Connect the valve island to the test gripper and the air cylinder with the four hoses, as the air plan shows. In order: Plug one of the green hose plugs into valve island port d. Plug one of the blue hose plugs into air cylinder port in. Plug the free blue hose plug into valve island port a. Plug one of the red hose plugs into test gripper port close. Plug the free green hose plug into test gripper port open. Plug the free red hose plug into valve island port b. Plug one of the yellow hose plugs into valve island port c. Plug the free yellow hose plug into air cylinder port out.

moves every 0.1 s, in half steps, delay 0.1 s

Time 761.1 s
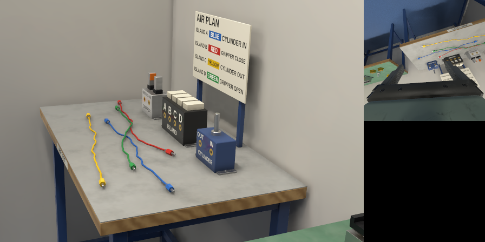C518 R391578549555579528473485595110e303520603

hold
R502502504498498500500
R507508507496494500493
R516516514492490503500
R524522522486486503488
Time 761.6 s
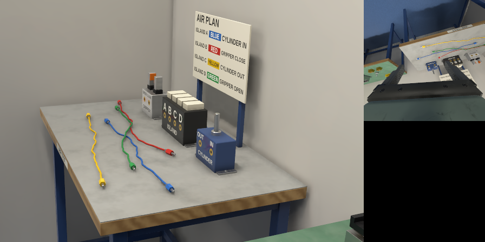C518 R392579550554579528470487595103e304520603

R529528529480480504500
R536534532479476506493
R540538534477474507500
R540538536477472507493
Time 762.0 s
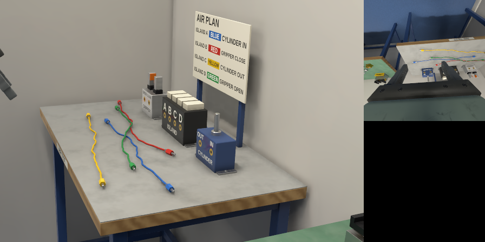C518 R399586556546585524455499590089e305520601

R538536538477474507500
R540536534477474507493
R540538536477474507500
R540538536476474505494
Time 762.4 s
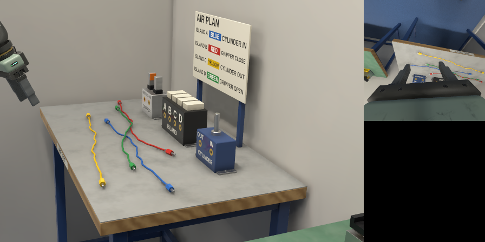C518 R408595564537591516437512577075e309520598

R540536536476474505500
R540536534477474507493
R540536534477474507500
R540536534477474507493
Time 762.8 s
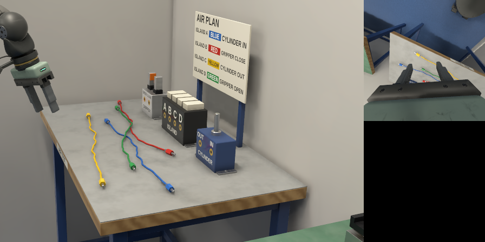C518 R416602571531595508424520562062e316520595

R540536534476472505500
R542536534476472505493
R540536536477474507500
R542536534477474507493
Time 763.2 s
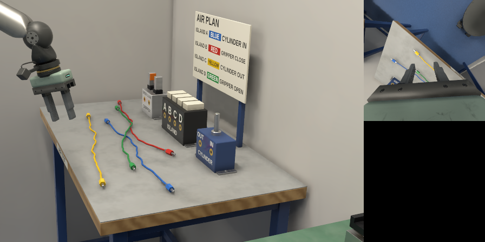C518 R426611580526596495411526537048e326521591

R542534534476474505500
R542534534476474505497
R542536534475474507500
R542536534477474507500e560524500
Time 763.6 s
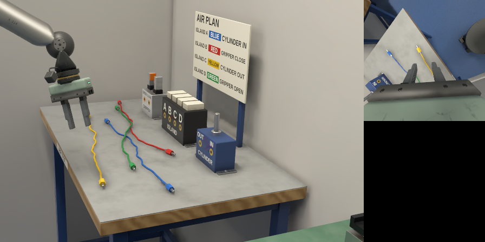C518 R436619587524595482404526513038e338525590

R542534534477474507500
R544534532476474505500
R544534536476472505500
R542532536477472507500
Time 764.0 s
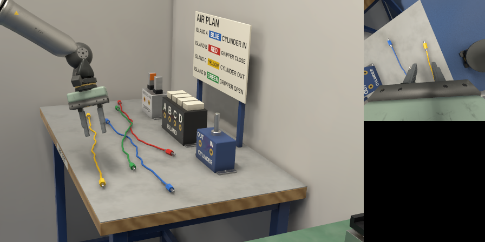C518 R446627595524592469403522489038e352531591

R544532536477474507500
R546530535476474505500
R546526535476474505500
R546524537476474505500
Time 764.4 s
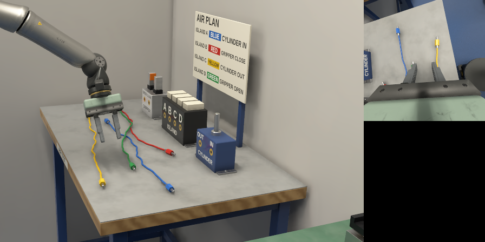C518 R454633602527588460406514469038e364538597

R544522536479474506500e545538525
R537518530480478504500e539536522
R529514523486484501500
R520510518490488501500
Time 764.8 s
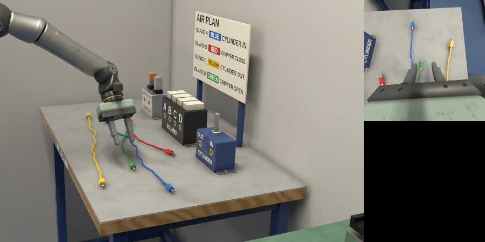C518 R465638610532581450414503449038e374547603

R511504509494494501500
hold
hold
R500502498
R504512498
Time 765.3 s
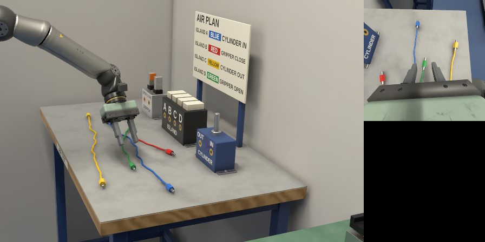C518 R467639612534579449416500445038e377549606

R505526493500502500497
R509544491500504500500
R511558489500504500500
R509556489
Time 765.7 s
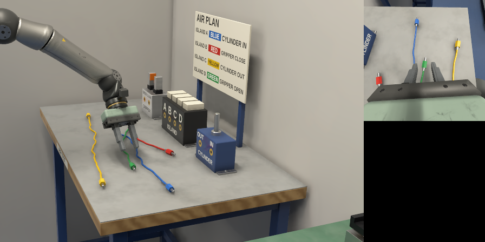C518 R468645611533579448415500447035e379552606

R505544489500502500500
R503530494
R504518498
R502508498
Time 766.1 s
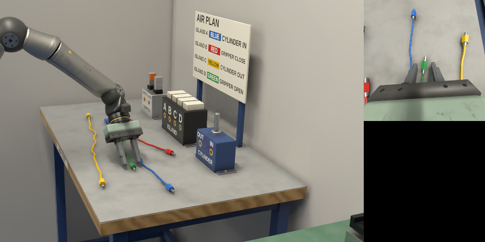C518 R469655609532579448415500448035e383557607

hold
hold
R498500500500500500465
hold
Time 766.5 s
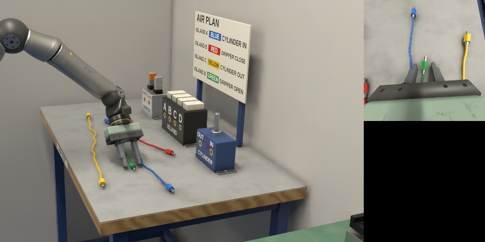C518 R470656608532579448415500448035e384558607

hold
hold
hold
hold
R502494500500496500500
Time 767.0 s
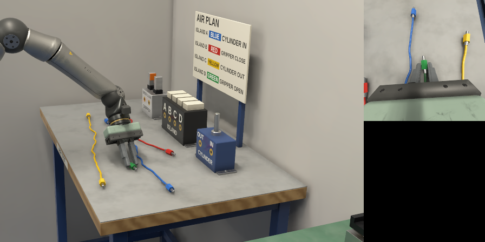C518 R469656609532579447415500448016e384558607

R502486500500490500500
R504474504500482500500e486478483
R505466512500476500500e480474482
R508462519500470500500e476470486
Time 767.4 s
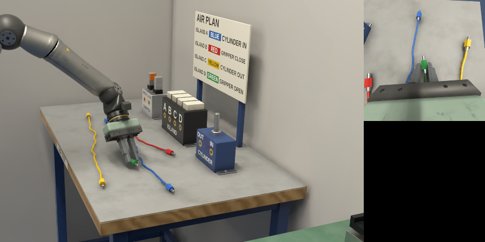C518 R470652609537579451420500440016e382555606

R511458529500466500500e475470489
R512460537500464500500e477474490
R513464543500462500500e479480492
R513466547500462498500e483482492
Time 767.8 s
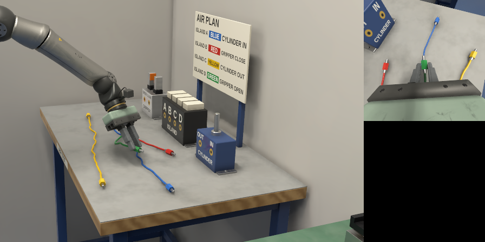C518 R472643616548579462439499421016e377549603

R513470549500464498500
R514476553500464500500
R514484555500464500500
R516492555500464500500
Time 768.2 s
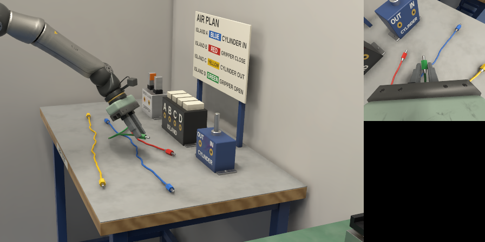C518 R475638626557578475460499408016e374546602

R516496557500464500500
R516500559500464500500
R514502559500462498500
R516508557500462498500
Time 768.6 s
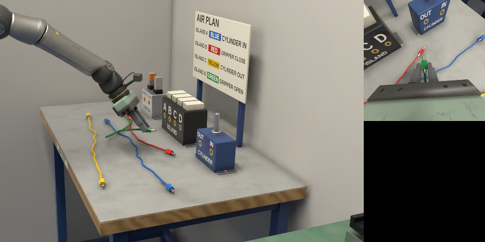C518 R479636640562578493491499400016e375547601

R520512552500464500500
R523518550500464500500e534536480
R525522548500464500500e536544478
R522522540500468500500e532542480
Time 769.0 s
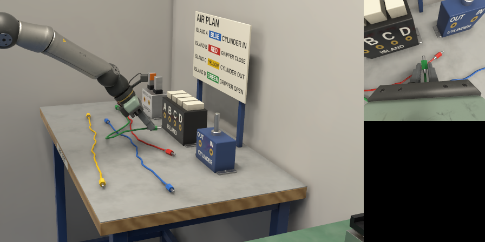C518 R483639651562578509516498401016e381553598

R518520534500474498500e528538483
R512514523500480498500e521528488
R510508515500488500500
R503504508500494500500
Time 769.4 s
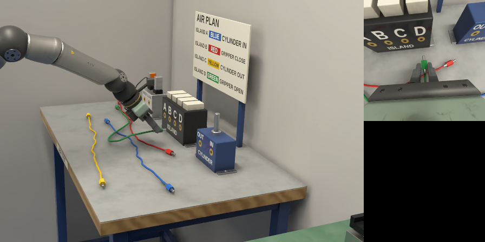C518 R487643658559578521536497407016e387561594

hold
R500500500
hold
hold
R508498503
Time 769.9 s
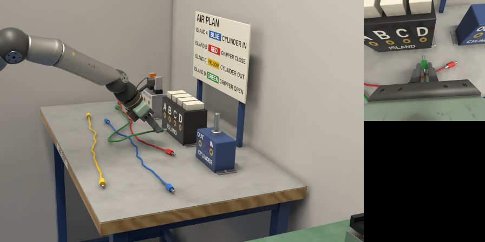C518 R487644659559578522539497408016e388563594

R521498506
R534498513
R544496515
R542496516
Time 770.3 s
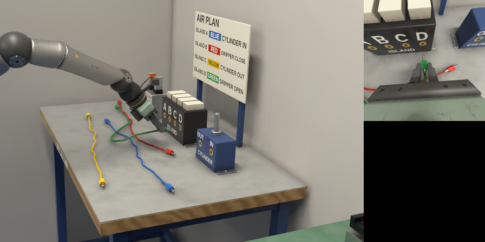C518 R492643661559578522538497408016e390567595

R534498513
R525498511
R521500510
R515500506
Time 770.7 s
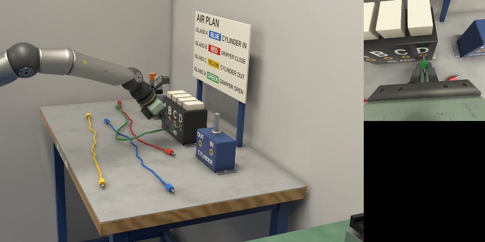C518 R500643664559578522538497408016e394574599

R515500504
hold
hold
R513500505
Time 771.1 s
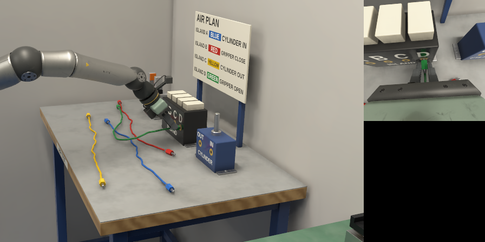C518 R501643665558578522539497408016e395577601

R519500506
R523500508
R525500509
R519500506
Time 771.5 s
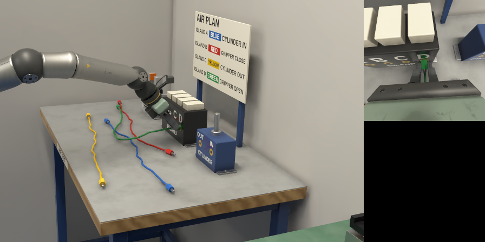C518 R502643665557579522539497408016e396579602

hold
hold
hold
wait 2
R506498501
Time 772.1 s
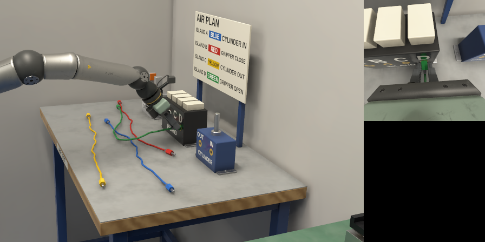C518 R503643665557579521539497408016e396580603

R498498498
R496498496
hold
hold
